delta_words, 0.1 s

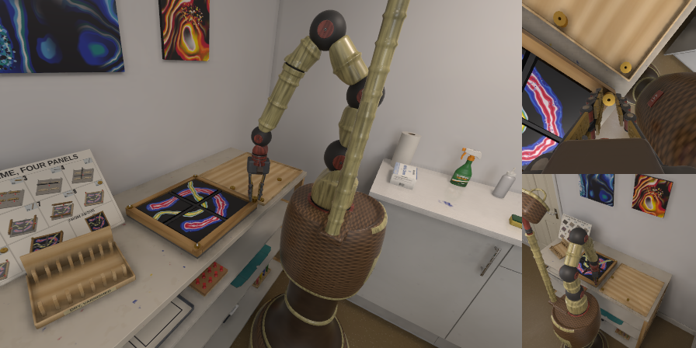R 32 580 945, 0 100 1, 99 0 11, 24. Base. Camera 1515, 5 45 89, 99 -10 0

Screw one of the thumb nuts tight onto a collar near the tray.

R down 2 near 1 cw 32 tipleft 1 close 9
